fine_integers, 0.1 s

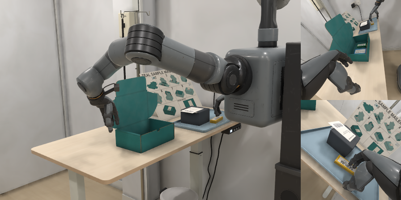R 535 -379 930, -7 0 -100, 96 28 -6, 54, tips 16 12 124, 27 82 125, 6 83 126, -16 81 121. L 466 373 1038, -13 -13 -98, -73 68 1, 70, tips 17 -3 124, 28 -90 125, 6 -90 125, -16 -90 121. Base. Camera -587 1022 1392, 77 -61 -21, -63 -78 -3
53464,-37879,92971,-18576,-24707,672,5403,1641,1200,12363,2673,8192,12543,560,8315,12577,-1565,8113,12094,46593,37275,103761,11889,-27258,991,7021,1671,-347,12350,2753,-9020,12478,560,-9017,12481,-1644,-8990,12104,0,0,0

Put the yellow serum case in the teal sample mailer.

55274,-36720,94597,-18724,-24921,186,5390,1655,1189,12362,2672,8133,12440,560,8202,12469,-1571,8074,12098,46581,37297,103801,11896,-27269,999,7064,1680,-393,12348,2726,-9036,12476,560,-9012,12483,-1610,-8958,12104,-1,-1,1
